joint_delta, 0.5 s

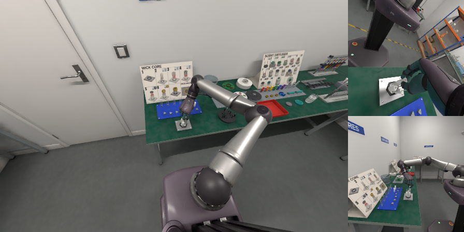R joints 51 80 87 84 -43 99 -112, 478 -13 898, 3 8 -100, -82 57 2, 5, tips 14 37 124, 24 55 125, 6 57 125, -10 41 61, -21 40 55. Torso joints 639. Base. Head -9 52. Camera 17 141 1518, 61 -9 -79, -15 -99 0

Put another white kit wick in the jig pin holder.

R498507492499493493495495t500504499i499497500m500498499r500500500l500500500
